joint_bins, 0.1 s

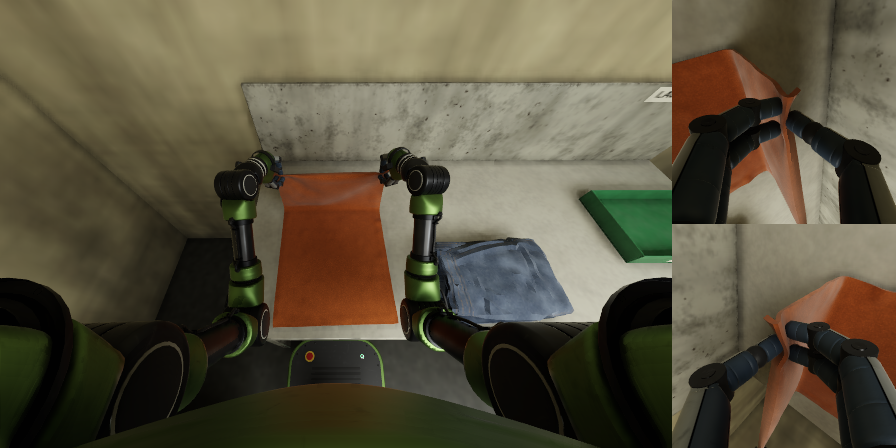R joints 0 13 120 21 -62 164, 655 -159 225, 52 19 -83, -78 -28 -56, 0, tips 0 -8 143, 12 9 145, -12 9 145. L joints 2 11 122 18 -61 167, 645 189 224, 54 -14 -83, 80 -21 56, 1, tips 0 10 143, 12 -8 144, -12 -9 144. Torso joints 600. Base. Head 0 57. Camera 103 0 772, 54 0 -84, 0 -100 0

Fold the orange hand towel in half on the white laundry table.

128 131 123 128 129 127 0 128 128 128 128 128 128 128 128 128 128 131 123 128 129 128 1 128 128 128 128 128 128 128 128 128 128 122 128 128 128 128
